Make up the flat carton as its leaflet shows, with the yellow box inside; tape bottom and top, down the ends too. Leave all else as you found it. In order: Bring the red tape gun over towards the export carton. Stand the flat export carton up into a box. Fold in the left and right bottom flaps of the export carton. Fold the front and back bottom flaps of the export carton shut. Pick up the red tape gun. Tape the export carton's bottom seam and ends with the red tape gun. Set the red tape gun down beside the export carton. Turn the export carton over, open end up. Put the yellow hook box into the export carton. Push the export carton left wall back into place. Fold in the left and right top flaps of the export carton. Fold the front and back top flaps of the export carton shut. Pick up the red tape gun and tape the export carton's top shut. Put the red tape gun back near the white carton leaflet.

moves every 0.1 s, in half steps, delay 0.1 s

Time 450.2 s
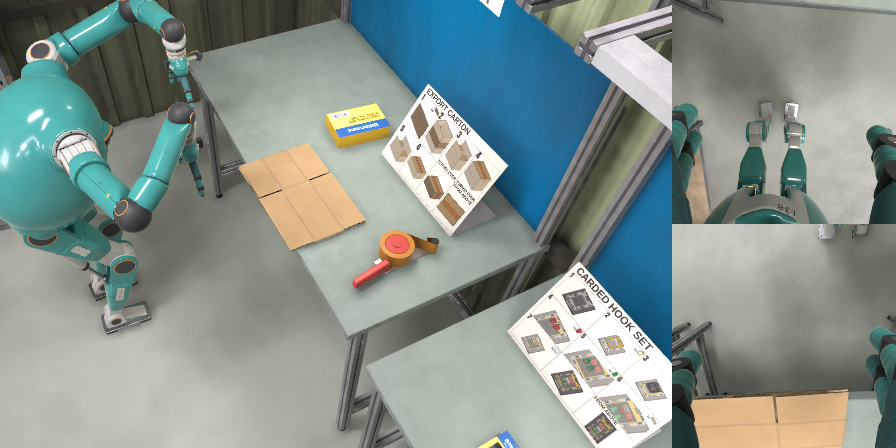C552 R415848566500600500453500588126t500425646i512574647m488574647e390819502 L396844656500600500547500412126t500575645i512426647m488426647e352805712

hold
R500492500 L500492500
R498476500500500498500e491472496 L498474500500500498500e497482495
R496456499e483444494 L497454497e492466492
R496444499503500497500e477424494 L497440497501500496500e487454486
R498448500e469410492 L498446500e485452486
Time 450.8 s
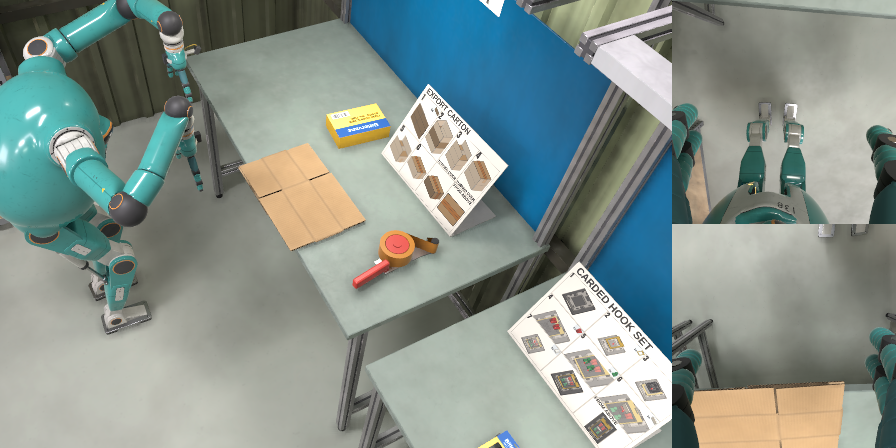C552 R415839566502600501453500588126t500425646i512574647m488574647e387808502 L396834656502600501547500412126t500575645i512426647m488426647e350798711

R498454500e456388495 L498452500e479448485
R499458498e436358501 L498462500502500500500e478452482
R499462498e416322522 L500464500e476454480
R502470500500500500500e416320547 L502472500500500502500e474462479
R505488503500500502500e443358562 L503494505497500503500e474476479
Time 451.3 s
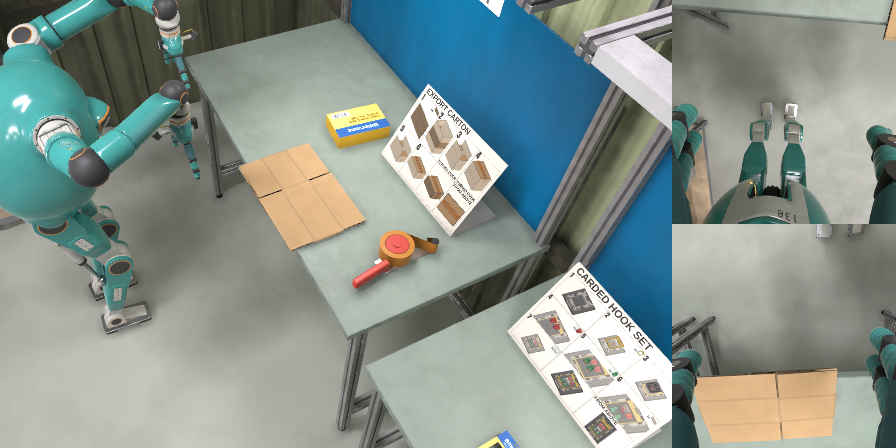C552 R415828566502600501453500588126t500425646i512574647m488574647e373776503 L396823655502600502547500412126t500575645i512426647m488426647e345786706

R507506506499500504500e478426548 L507512506497500503500e488496489
R505510503e497478520
R502508499500500502500
hold
hold
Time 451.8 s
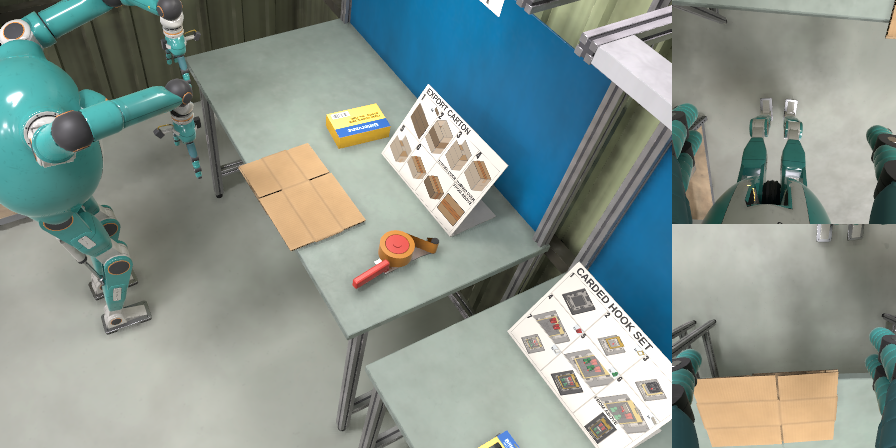C552 R416829566500600500453500588126t500425646i512574647m488574647e366757513 L397824656500600500547500412126t500575645i512426647m488426647e342784704

R498498501
B502498499
B504495497
B507492494
B510489492
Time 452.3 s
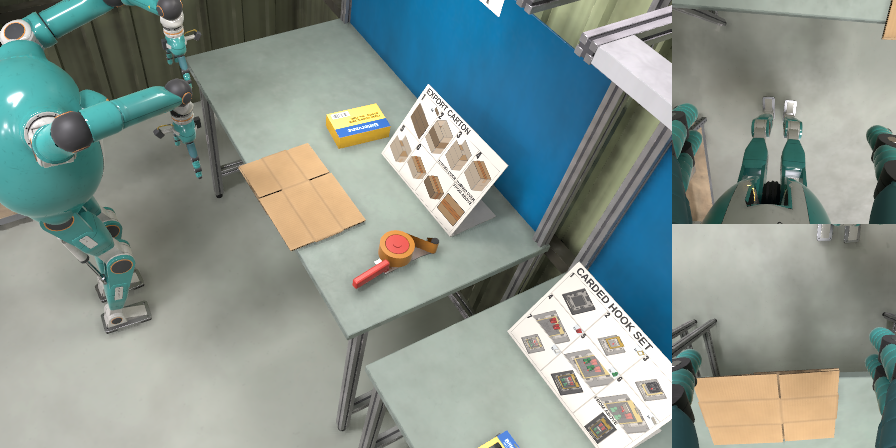C552 R417829565500600500454500589126t500425646i512574647m488574647e367757511 L399824654500600500546500411126t500575645i512426647m488426647e345784702

B512486490
B515484488
B517481487
B519478485
B521476483
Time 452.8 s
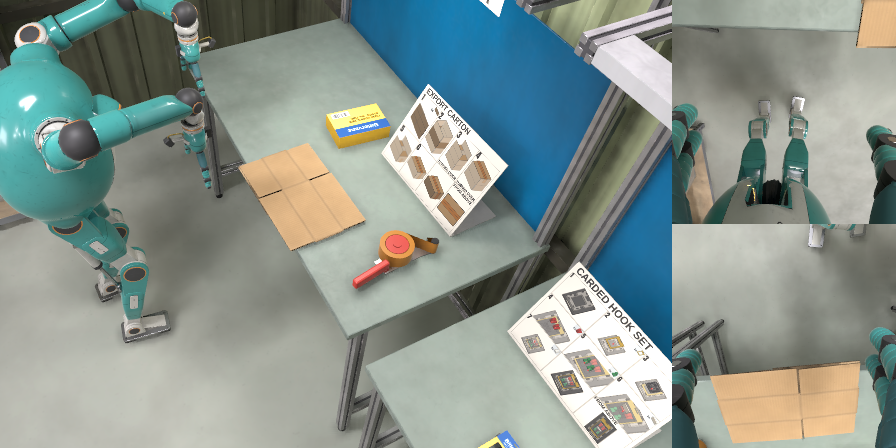C552 R426828556500600500457500591126t500425646i512574647m488574647e372757505 L411824646500600500543500410126t500575645i512426647m488426647e357784697

B523473481
B525471480
B527469479
B529468477
B530466476
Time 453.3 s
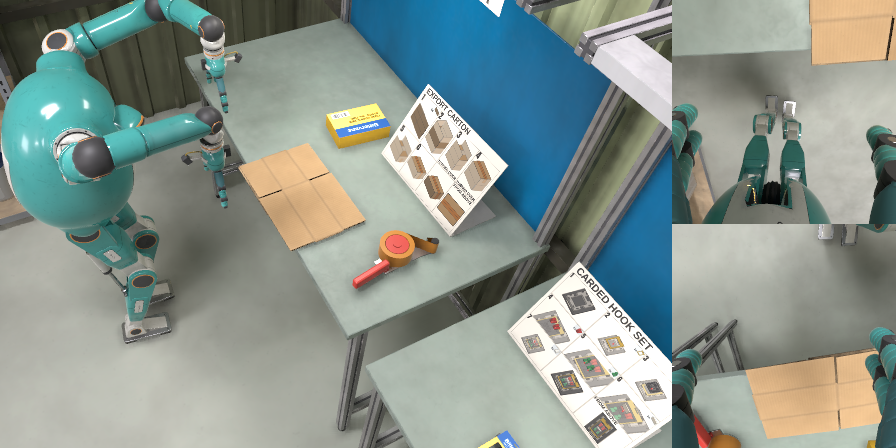C552 R442828536500600500465500594126t500425646i512574647m488574647e385757489 L436824627500600500535500406126t500575645i512426647m488426647e388784682

B531464475
L500500498 B532463474
B532462473
B533461473
B534460473
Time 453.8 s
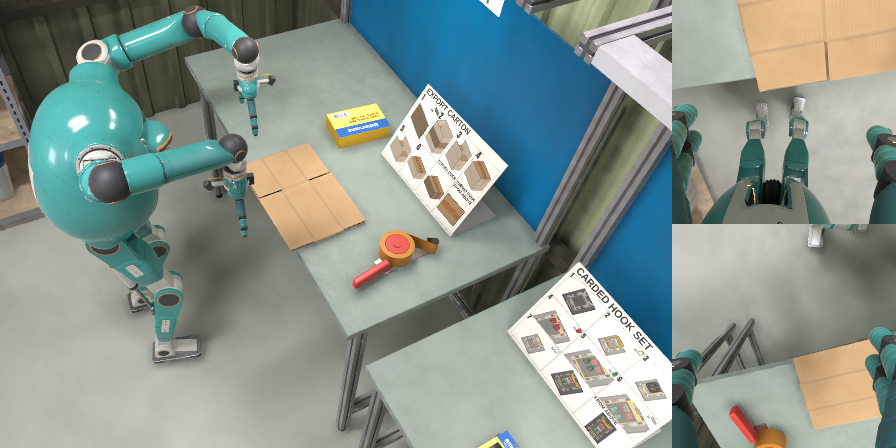C552 R458829514500600500474500597126t500425646i512574647m488574647e395757475 L459824605500600500526500404126t500575645i512426647m488426647e413784666

B534460473
B534460472
B534460472
B534461473
B534462473
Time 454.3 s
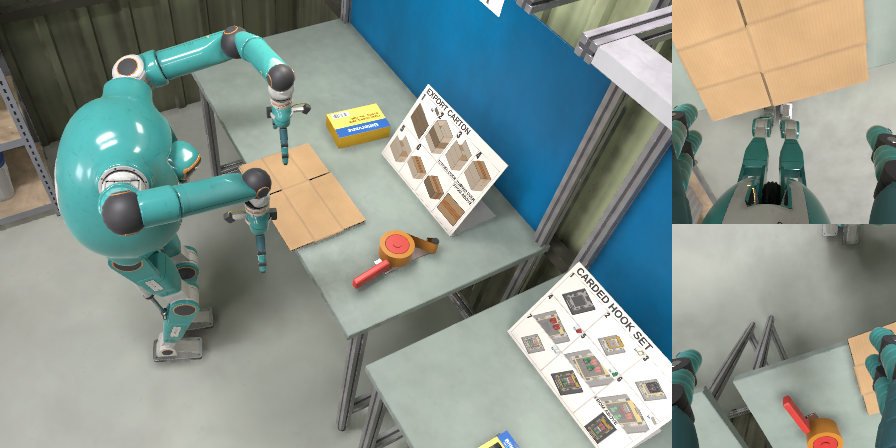C552 R473828486500600500484500599126t500425646i512574647m488574647e407757453 L485824577500600500516500401126t500575645i512426647m488426647e446784642

B533462473
B532463474
B531464476
B529466476
B528468477
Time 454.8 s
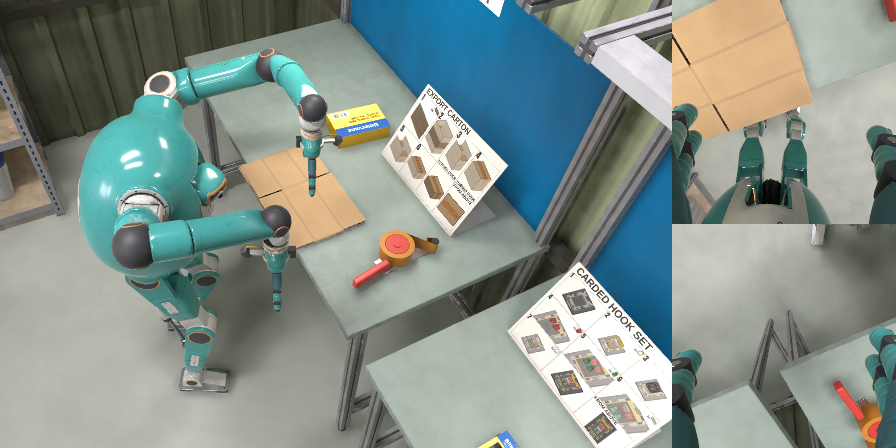C552 R485829459500600500494500600126t500425646i512574647m488574647e417757433 L506824548500600500506500400126t500575645i512426647m488426647e473784617

B527470479
B525471480
B523473482
B521476483
B518479485
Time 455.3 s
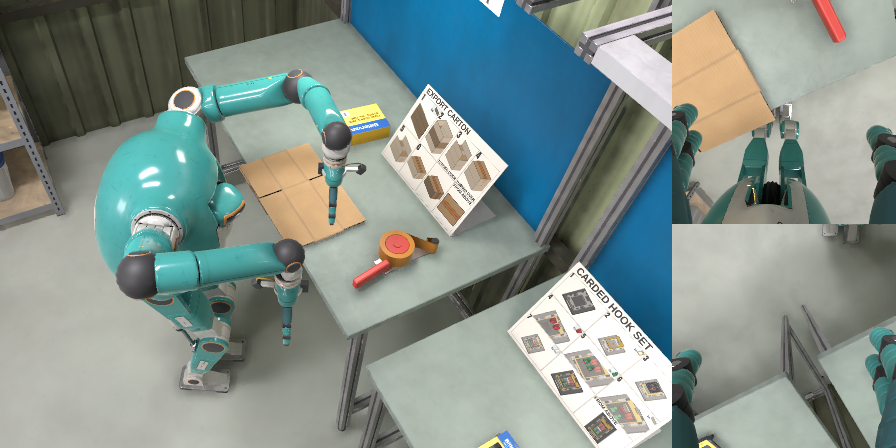C552 R493829437500600500502500600126t500425646i512574647m488574647e422757415 L520824524500600500498500400126t500575645i512426647m488426647e494784594

B516482487
B514484489
B512487490
B510490492
B507492495
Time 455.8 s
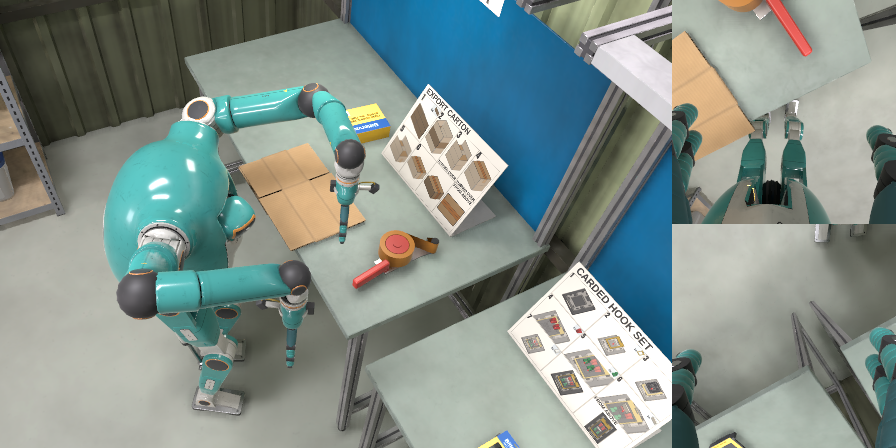C552 R496829424500600500507500600126t500425646i512574647m488574647e425757405 L527824510500600500494500400126t500575645i512426647m488426647e505784580

B504495497
hold
hold
R500500502
hold
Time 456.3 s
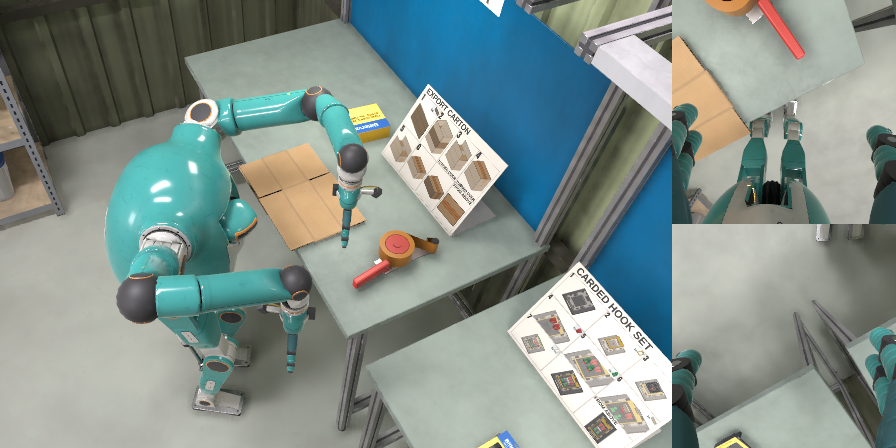C552 R496828422500600500507500600126t500425646i512574647m488574647e425757402 L528824507500600500493500400126t500575645i512426647m488426647e507784577

hold
hold
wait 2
Lt500502499i500498499m500498499
Lt500510494i500490495m500490495
Lt500519488i500480489m500480489
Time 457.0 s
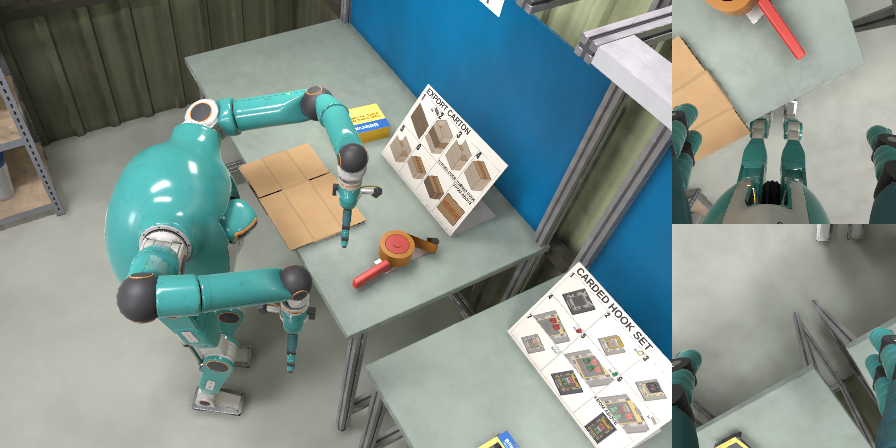C552 R497829421500600500507500600126t500425646i512574647m488574647e425757402 L528824507500600500493500400126t500575645i512426646m488426646e507784577

Lt500522483i500476484m500476484
Lt500517486i500481487m500481487
hold
Lt500504496i500496496m500496496
hold
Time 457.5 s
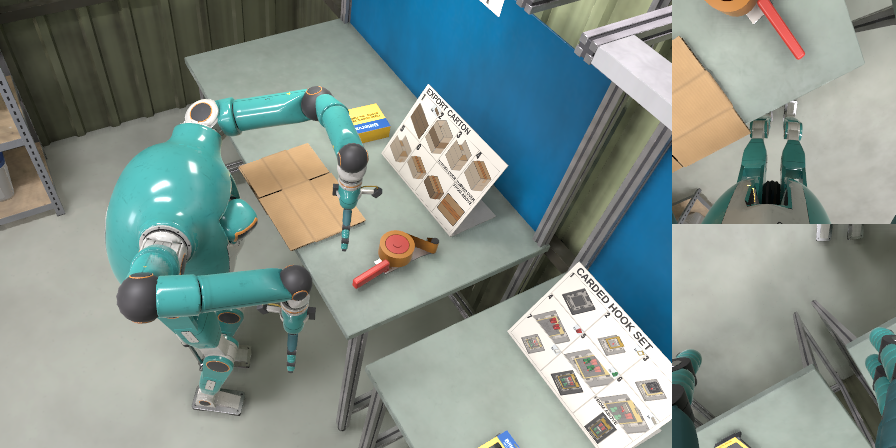C552 R497829421500600500507500600126t500425646i512574647m488574647e425757402 L528824507500600500493500400126t500600627i512398630m488398630e507784577

Lt500499501i500501500m500501500
L507506504500494500500t500491508i500510506m500510506
L517514508500486500500t500488510i500513508m500513508e498490508
L533524518500474500500t500488510i500513508m500513508e497490514
L551532527500460500500t500488509i500511508m500511508
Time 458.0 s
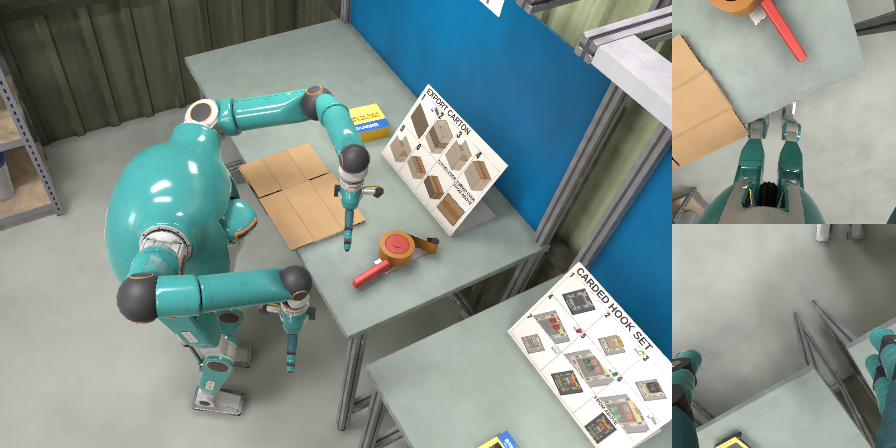C552 R497829421500600500507500600126t500425646i512574647m488574647e425757402 L530825508500600500498500400126t500594632i512407634m488407634e507783577

L562542534500452500500t500495504i500505504m500505504
L567552537500448500500t500494504i500505504m500505504
L567552537500446500500t500496502i500504502m500504502
L564556534500446500500t500487506i500511505m500511505
L560560531500450498500t500496501i500505502m500505502
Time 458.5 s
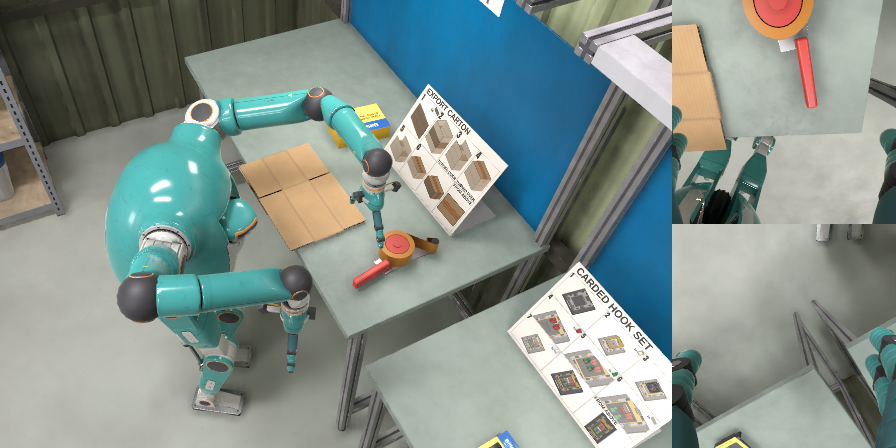C552 R497829421500600500507500600126t500425646i512574647m488574647e425757403 L548839518499600500547500411126t500582642i512418642m488418642e509790581

L556564530500454498500t500492503i500508503m500508503
L552564529500458498500t500506498i500496499m500496499
L551564529500460500500t500506498
L542552523498468500500i500495498m500495498
L529536515500478498500
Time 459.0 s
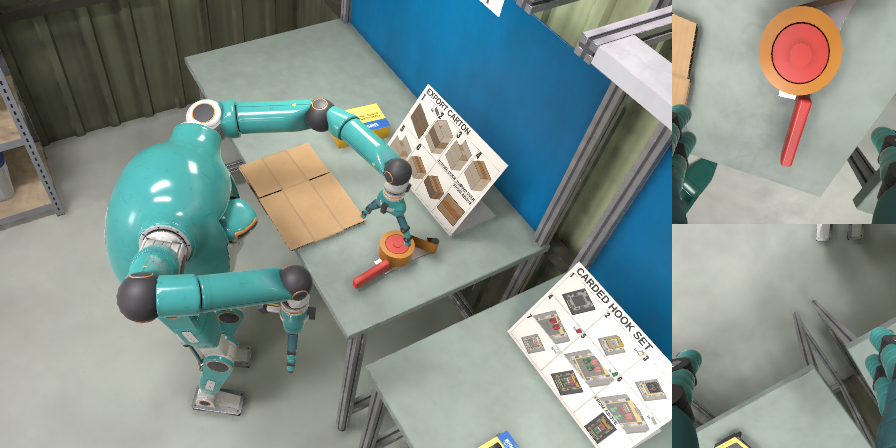C552 R497829421500600500507500600126t500425646i512574647m488574647e425757403 L563856526499600500578501438126t500581642i512420644m488420644e510800579

L517518508500486498500
hold
hold
hold
L502504500
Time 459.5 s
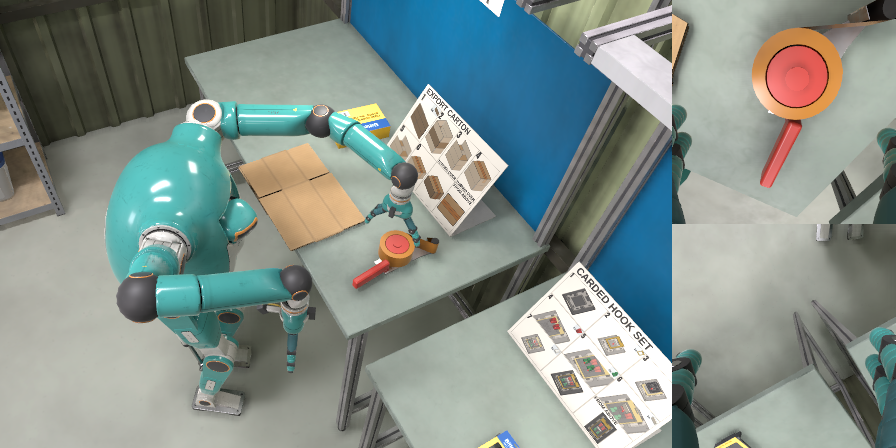C552 R497829421500600500507500600126t500425646i512574647m488574647e425757403 L566860528500600500584500445126t500582642i512419643m488419643e510801578

L511518505
L520534509
L528550513
L531558516
L524558512
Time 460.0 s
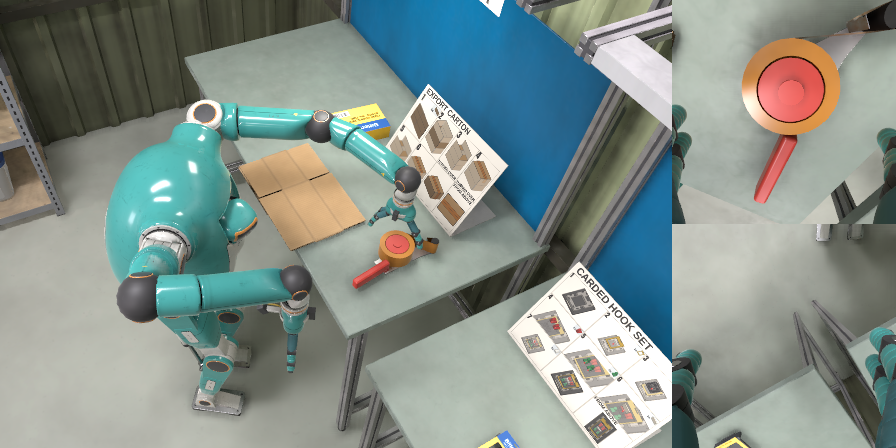C552 R497829421500600500507500600126t500425646i512574647m488574647e425757403 L570868530500600500583500445126t500582642i512419643m488419643e511807574

L515548506
L508544502
L504540501
L500536500
L500526502
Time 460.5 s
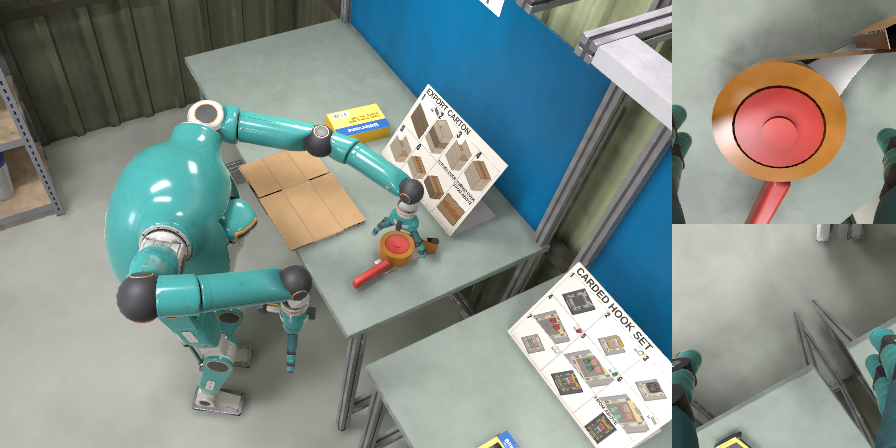C552 R497829421500600500507500600126t500425646i512574647m488574647e425757403 L573880531500600500583500445126t500582642i512419643m488419643e510813570

L500514500
hold
hold
hold
Lt500489504i500509504m500509504
Lt500486504i500513504m500513504
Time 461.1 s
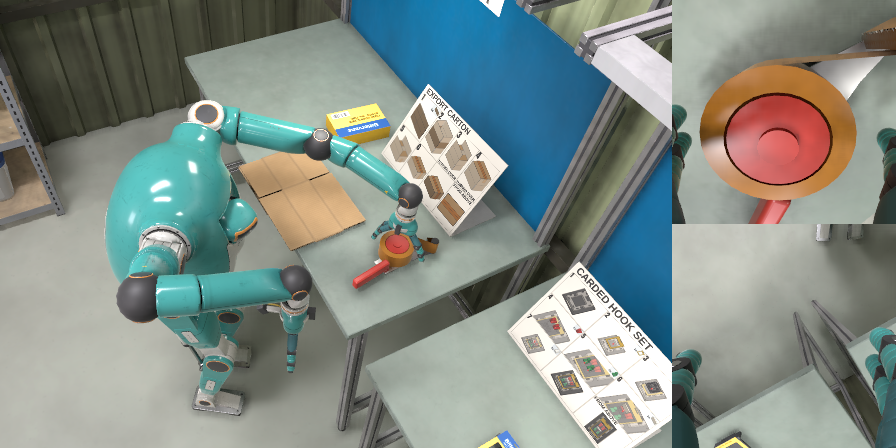C552 R497829421500600500507500600126t500425646i512574647m488574647e425757403 L573884531500600500583500445126t500582642i512419643m488419643e510815569

Li500512503m500512503
Lt500496501i500511501m500511501
Li500512500m500512500
Lt500499500i500511500m500511500
Lt500491500i500501500m500499500
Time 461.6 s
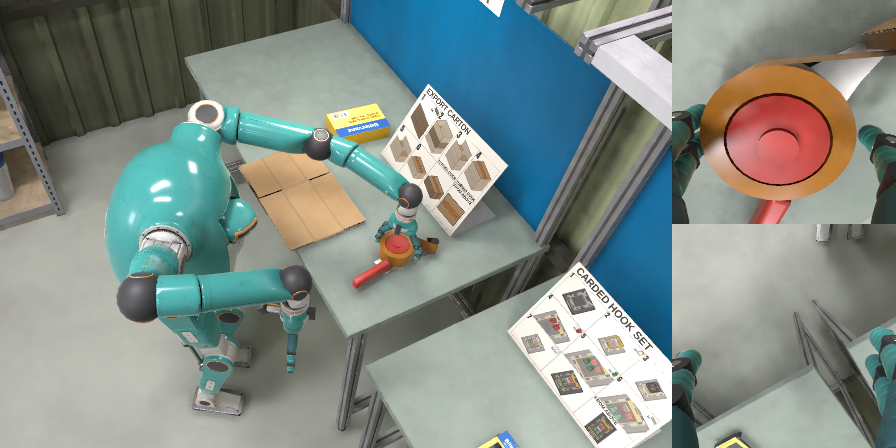C552 R497829421500600500507500600126t500425646i512574647m488574647e425757403 L573884531500600500583500445113t500569646i512440647m488439647e510815569

Lt500490500i500495500
Lt500490499i500495500
L500500500t500495500i500499500m500499500
Lt500496501i500509501m500508501
Lt500483502i500519502m500519502
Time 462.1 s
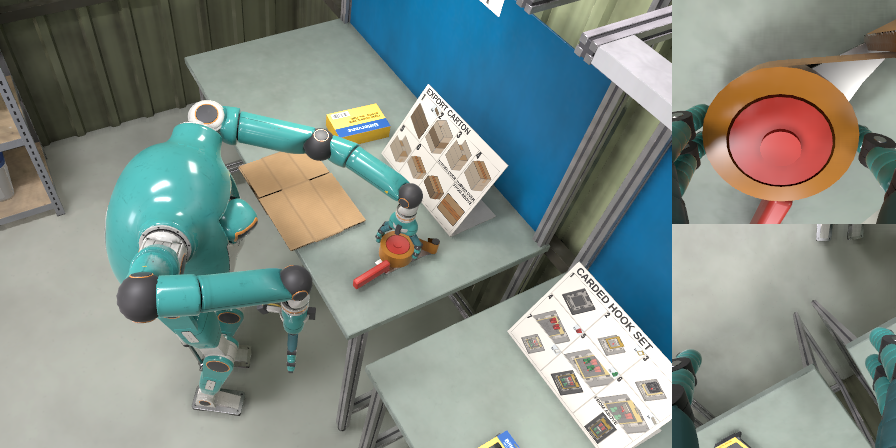C552 R497829421500600500507500600126t500425646i512574647m488574647e425757403 L574884531500600500583500445104t500558646i512438647m488437647e510815569

Lt500468500i500529501m500529501
Lt500464498i500529500m500529501
Lt500462496i500530499m500531499
hold
Li500531499
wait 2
L500492500
L500482500
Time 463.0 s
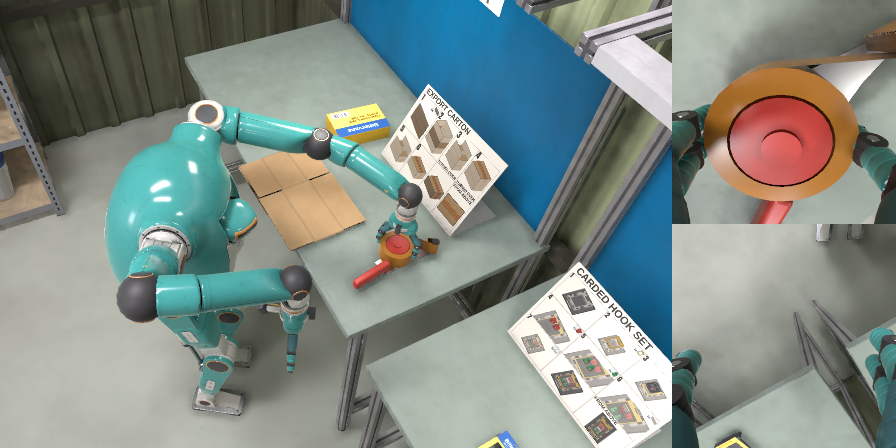C552 R497829421500600500507500600126t500425646i512574647m488574647e425757403 L574884532500600500583500445098t500557646i512442647m488441647e510815570

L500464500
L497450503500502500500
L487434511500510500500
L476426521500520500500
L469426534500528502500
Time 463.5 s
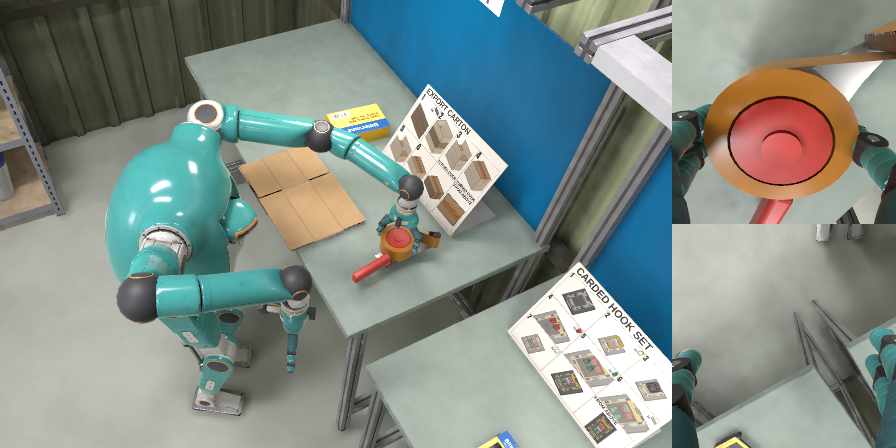C552 R497829421500600500507500600126t500425646i512574647m488574647e425757403 L572872533500600500580500440098t500557647i512443647m488441647e511806578

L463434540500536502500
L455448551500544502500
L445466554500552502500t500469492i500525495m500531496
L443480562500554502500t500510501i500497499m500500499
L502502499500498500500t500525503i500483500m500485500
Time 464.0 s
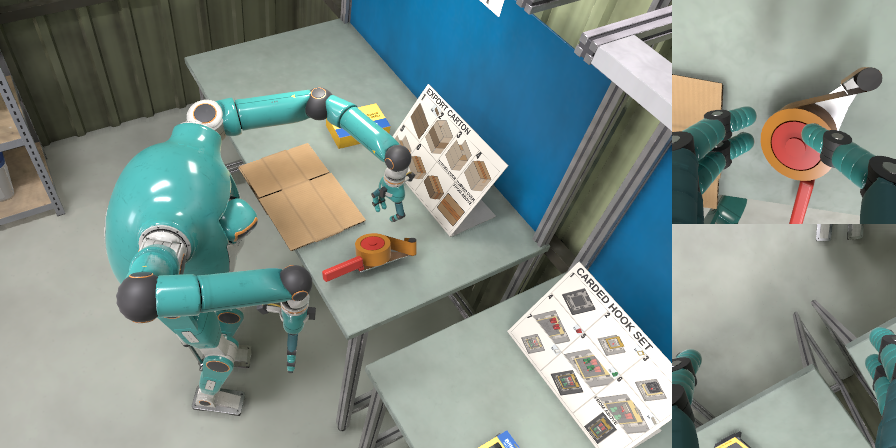C552 R497829421500600500507500600126t500425646i512574647m488574647e425757403 L560857546501600500550500413026t500518642i512476645m488474645e507798603

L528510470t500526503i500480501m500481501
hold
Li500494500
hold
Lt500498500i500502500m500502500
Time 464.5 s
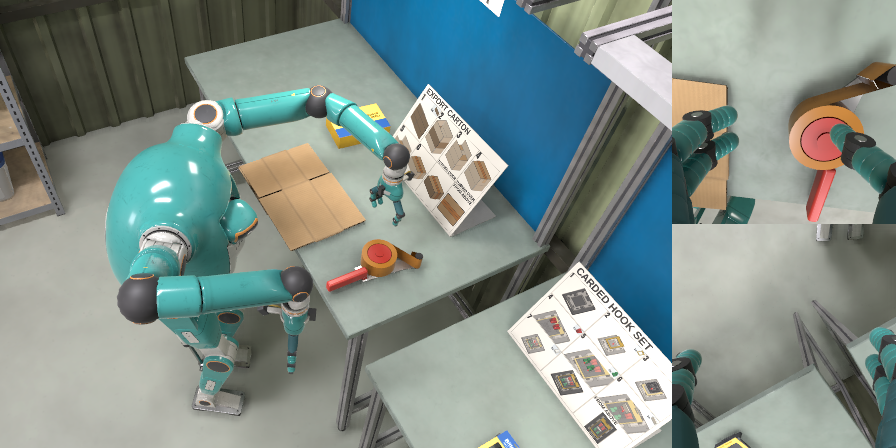C552 R497829421500600500507500600126t500425646i512574647m488574647e425757403 L562858544501600500555500417074t500546645i512455646m488455646e508799597

L495504488t500489500i500511500m500511500
L488508472500502500500t500494500i500505500m500505500
L475514451500504500500t500499500i500501500m500501500
L462520427500506500500t500495500i500505500m500505500
L456522413500508500500t500495500i500505500m500505500
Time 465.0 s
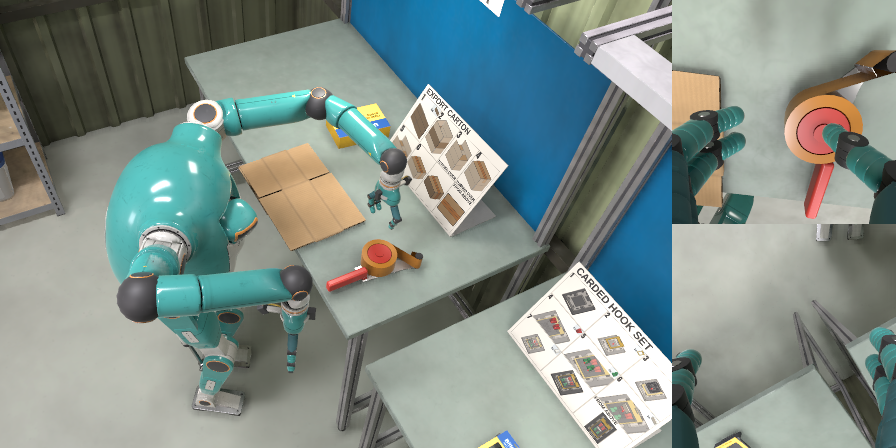C552 R497829421500600500507500600126t500425646i512574647m488574647e425757403 L558860536501600500554500416062t500540645i512461646m488461646e509800592

L455524408500508500500m500505500
L457524409500508502500t500491498i500507499m500507499
L458522411500506502500t500499500i500501500m500501500
L466516428498506500500
L477512451i500499501
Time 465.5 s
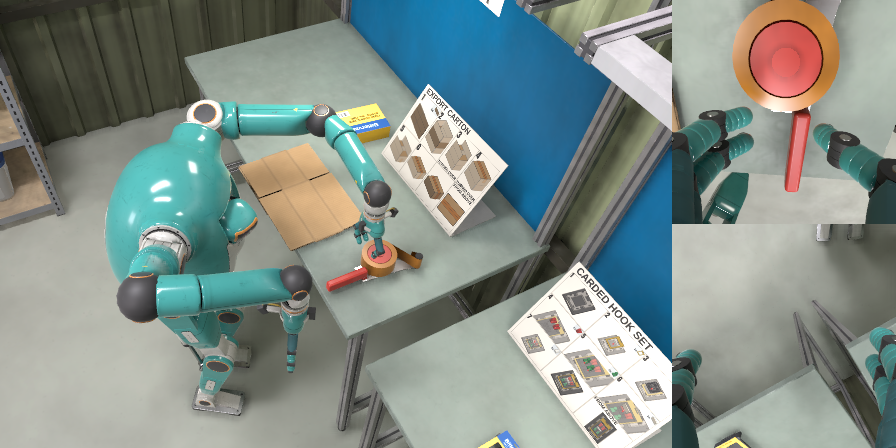C552 R497829421500600500507500600126t500425646i512574647m488574647e425757403 L547866514500600500548500412046t500531645i512468646m488468646e511803579

L487506476500502500500
L496502493
hold
hold
L500516500494500509500
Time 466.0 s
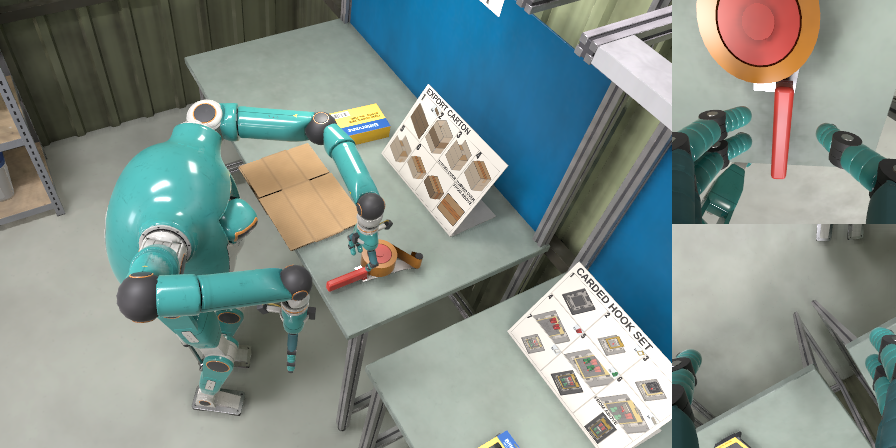C552 R497829421500600500507500600126t500425646i512574647m488574647e425757403 L543868507500600500546500411050t500534645i512467647m488467646e511804574

L500532500489500520500
L500546500487502526500
L502552500487502526500
L500552500492500517500
L500544500496500507500
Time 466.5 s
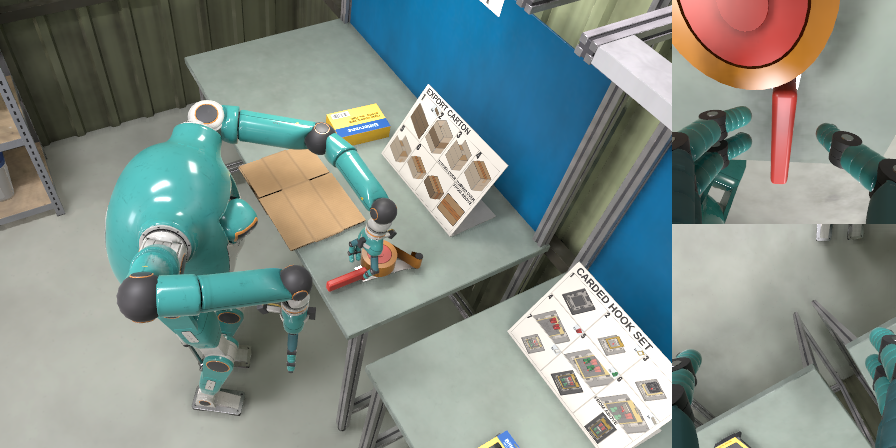C552 R497829421500600500507500600126t500425646i512574647m488574647e425757403 L543879507480598490546500411050t500534645i512467647m488467646e510815572

L500536500
L499528498
L500516498
hold
L500500500
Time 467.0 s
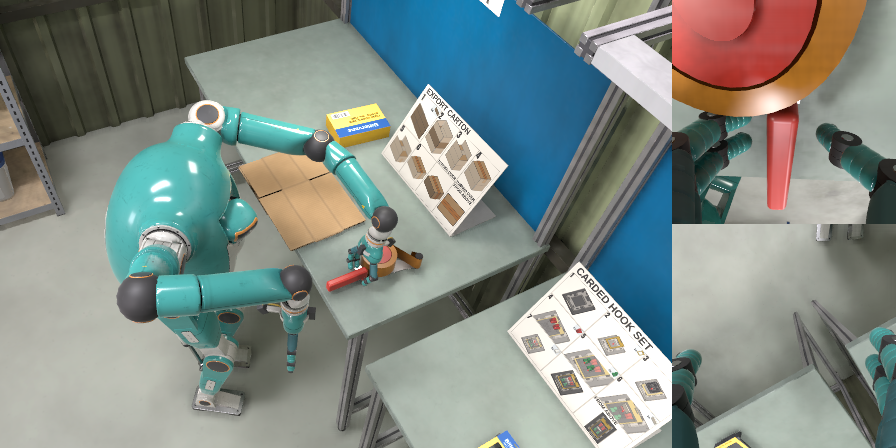C552 R497829421500600500507500600126t500425646i512574647m488574647e425757403 L543886507479597490546500411050t500534645i512467647m488467646e510818571

hold
Lt500496500i500504500m500504500
Lt500495500i500505500m500505500
Lt500495500i500505500
Lt500495500i500505500m500505500
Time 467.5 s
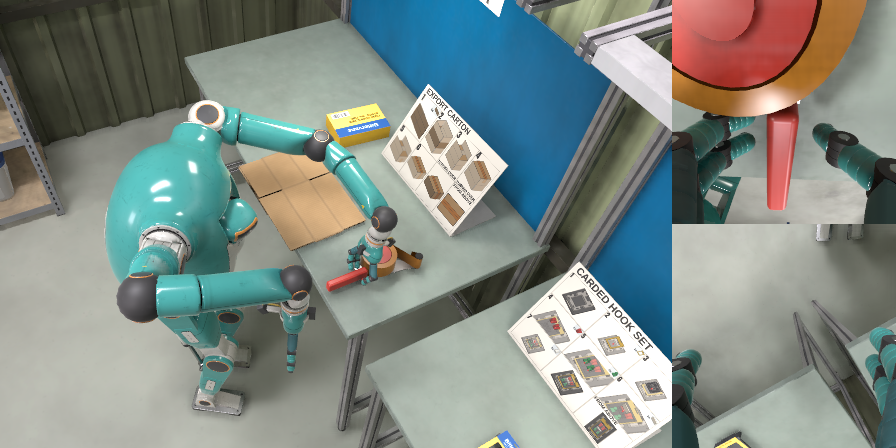C552 R497829421500600500507500600126t500425646i512574647m488574647e425757403 L543886507480597490546500411043t500530645i512471647m488470646e510818571

Lt500495500i500505500m500505500
Lt500495500i500505500m500505500
Lt500495500i500505500m500505500
Lt500495500i500505500m500505500
Lt500495500i500505500m500505500
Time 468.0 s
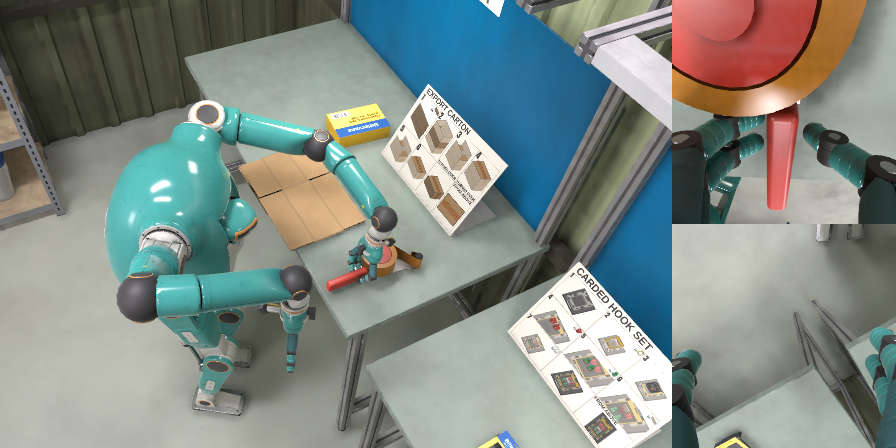C552 R497829421500600500507500600126t500425646i512574647m488574647e425757403 L543886507480597490546500411027t500522645i512479647m488478646e510818571

Lt500495500i500505500m500505500
Lt500495500i500506500m500505500
L500500500t500495500i500500499m500499500
Lt500494498i500506498m500504499
Lt500482492i500516494m500515495
Lt500472484i500525489m500525489
Lt500469481i500527487m500526487
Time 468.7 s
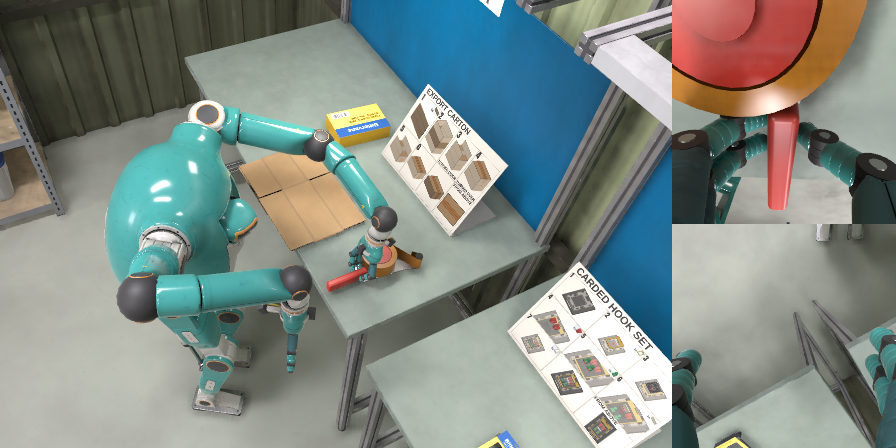C552 R497829421500600500507500600126t500425646i512574647m488574647e425757403 L543886507480597490546500411017t500516645i512482647m488482647e510818571

Lt500468481i500527487m500526488
Lt500469482
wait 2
L500494500
L500488500
L500476500
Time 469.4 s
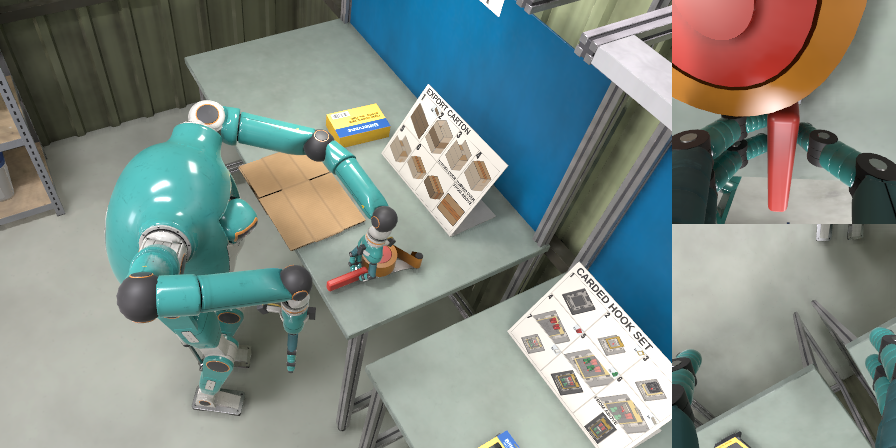C552 R497829421500600500507500600126t500425646i512574647m488574647e425757403 L543885507480597490546500411015t500515645i512483646m488483646e510818571

L500464502
L500452502
L498446500
L500438500
L500438500
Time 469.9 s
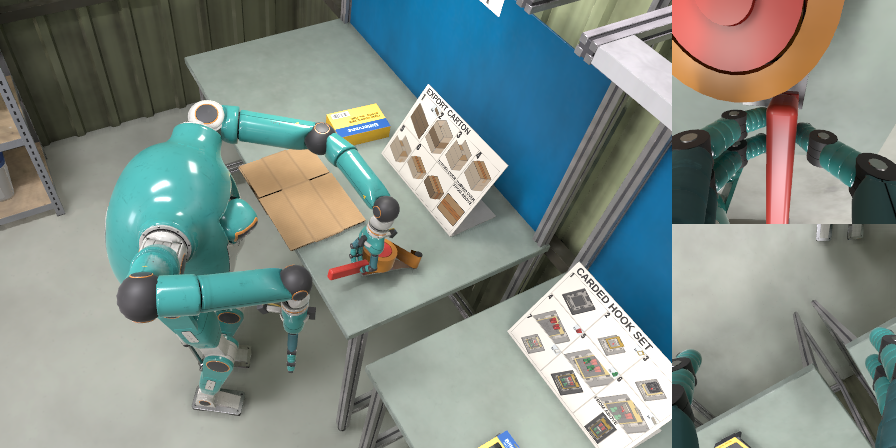C552 R497829421500600500507500600126t500425646i512574647m488574647e425757403 L543872507479597489546500411016t500515644i512482647m488483646e510811573

L500450500
L500468502
L500484502
Li500529486
hold
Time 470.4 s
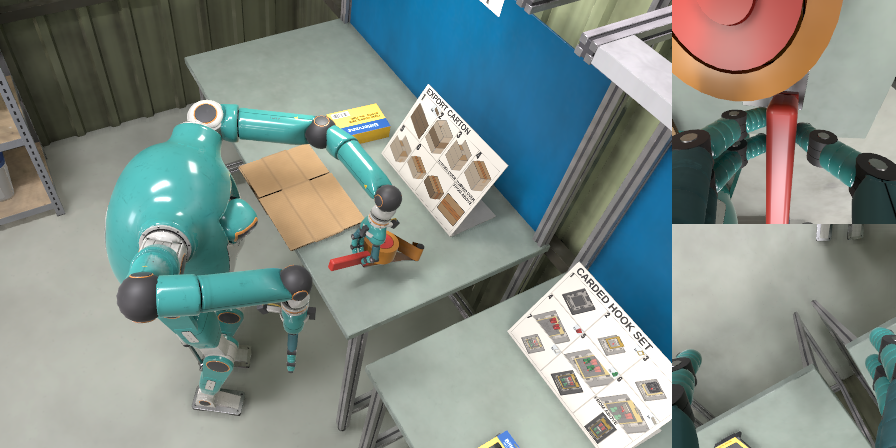C552 R497829421500600500507500600126t500425646i512574647m488574647e425757403 L543864507479597489546500411015t500515644i512482647m488483646e511807574

L500498500503500497500
hold
hold
L500492508500504498500
L500484518500510498500
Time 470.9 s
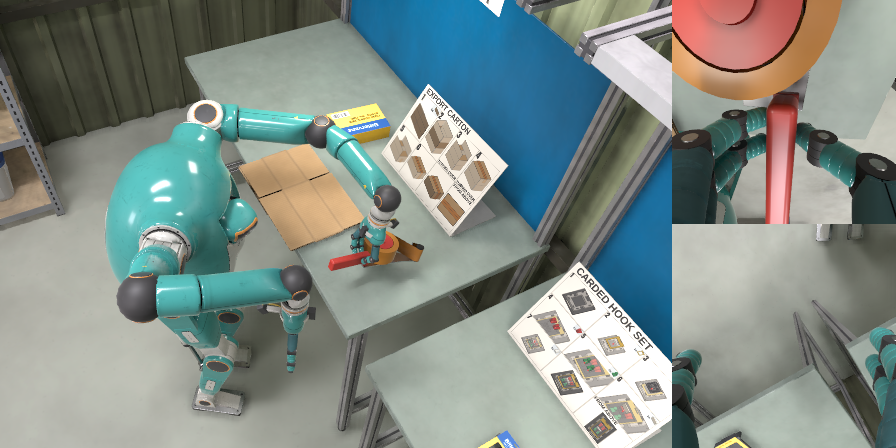C552 R497829421500600500507500600126t500425646i512574647m488574647e425757403 L543864507480597490545500411015t500515644i512483647m488483646e511807573

L500474533502516499500
L501464548502522500500
L503456565500528500500
L502456577500532498500
L500462582502536499500
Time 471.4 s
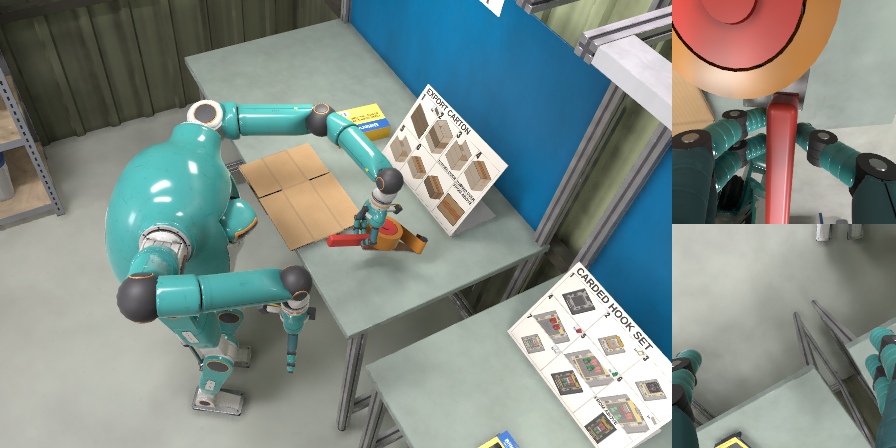C552 R497829421500600500507500600126t500425646i512574647m488574647e425757403 L543856520478597493526499404015t500515644i512483647m488483646e511803582

L500468584502538499500
L500476584502538499500
L499482586502540499500
L499486586500540500500
L501486587500540500500e482480557
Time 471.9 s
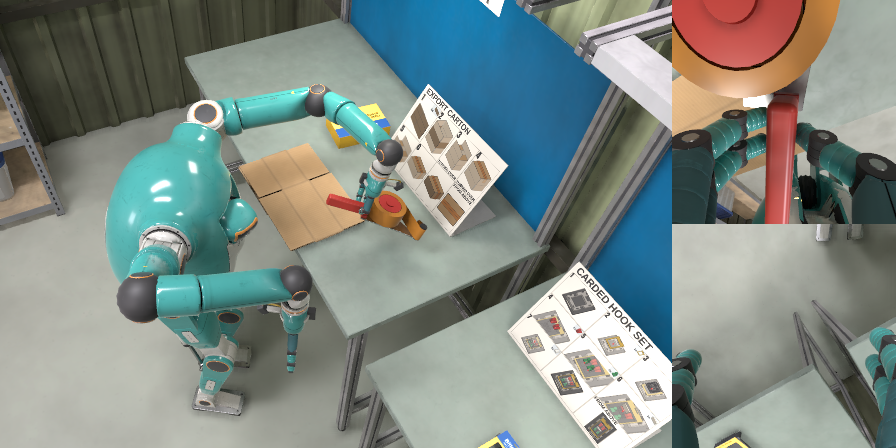C552 R497829421500600500507500600126t500425646i512574647m488574647e425757403 L543849546478597503486500401015t500515644i512483647m488483646e507799601

L501486579502536499500e480470549
L500488566502530499500e482478541
L499492545500522498500e486490530
L499496529500514498500e491496520
L501496513e494496509
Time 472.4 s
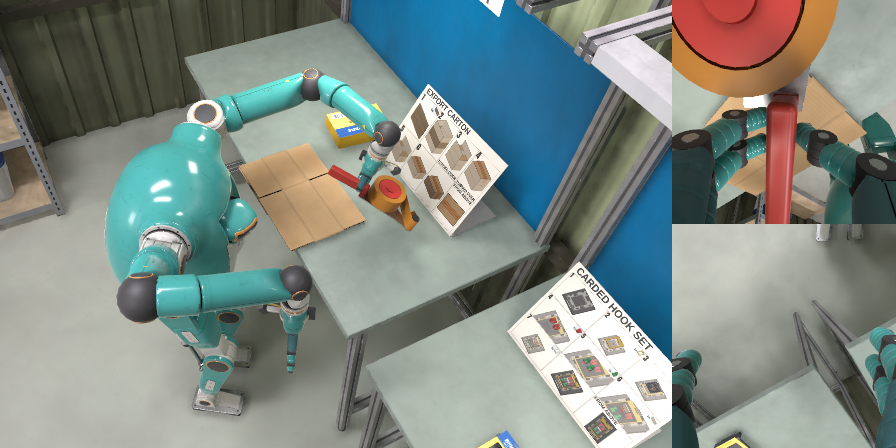C552 R497829422500600500507500600126t500425646i512574647m488574647e425757402 L543847562479597509462500408015t500515644i512483647m488483646e503795611

L501496504500502498500e497498503
Le500498502
hold
hold
Lt500470483i500530484
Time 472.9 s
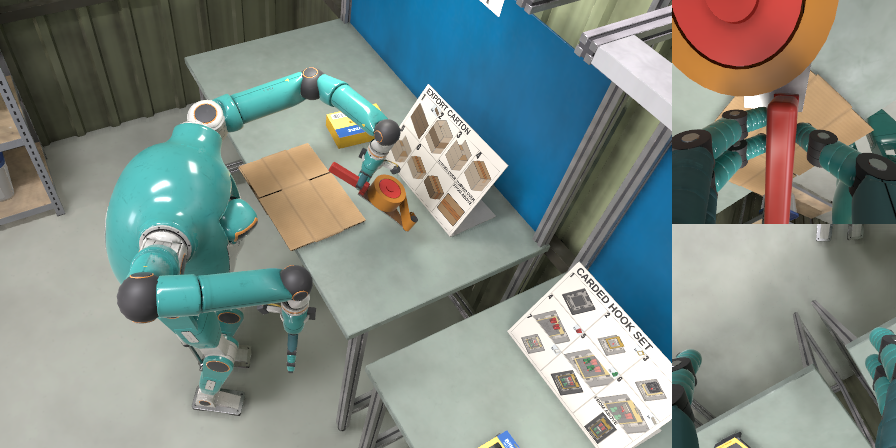C552 R497829421500600500507500600126t500425646i512574647m488574647e426757403 L543847563479597509461500408015t500515644i512483647m488483646e503795611

hold
L500498500499500498500 B500501503
B501503513
B502506528
B504510542
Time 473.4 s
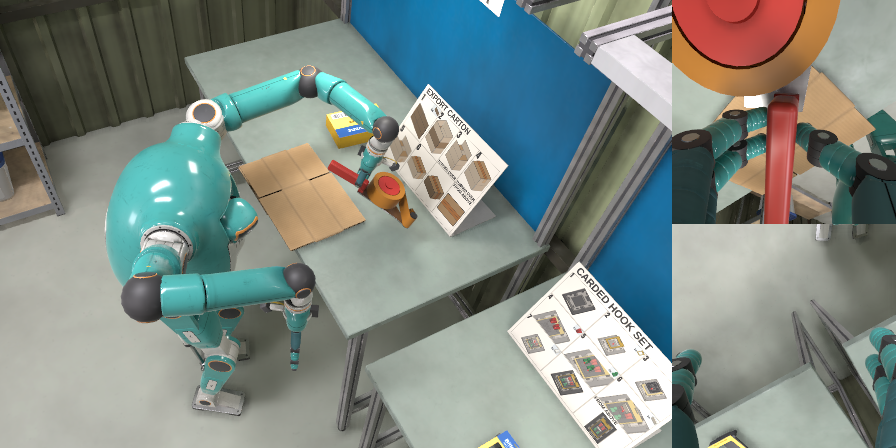C552 R501829426500600500503500600126t500425646i512574647m488574647e431757404 L541847569479597508465500407015t500515645i512483647m488483646e500795616

B504513554
B505515563
B505516569
B505517571
B505517571
